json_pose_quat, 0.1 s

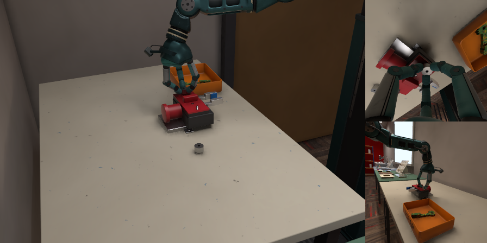R 513 -121 85, -17 -5 -98, -93 -32 18, 18, tips 0 -15 151, 16 9 151, -16 9 152. Base. Camera 782 850 535, -23 -84 -49, -96 28 -3
{"arm": {"position": [0.513, -0.121, 0.085], "rotation": [0.070, 0.810, -0.580, -0.053], "gripper": 0.018, "thumb": [0.000, -0.015, 0.151], "index": [0.016, 0.009, 0.151], "middle": [-0.016, 0.009, 0.152]}, "base": [0.000, 0.000, 0.000]}

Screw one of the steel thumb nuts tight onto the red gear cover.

{"arm": {"position": [0.512, -0.121, 0.084], "rotation": [0.061, 0.710, -0.699, -0.059], "gripper": 0.003, "thumb": [0.000, 0.004, 0.140], "index": [-0.015, -0.005, 0.129], "middle": [0.018, -0.008, 0.126]}}
